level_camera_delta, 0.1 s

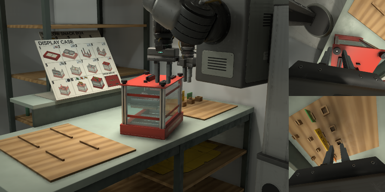R 226 307 1757, 0 100 0, 62 0 -78, 20. L 69 219 1249, 0 100 0, -89 0 46, 34. Base. Camera 454, 0 22 98, 100 0 0

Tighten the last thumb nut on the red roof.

R500500500 L500505499500476499500 B500500500
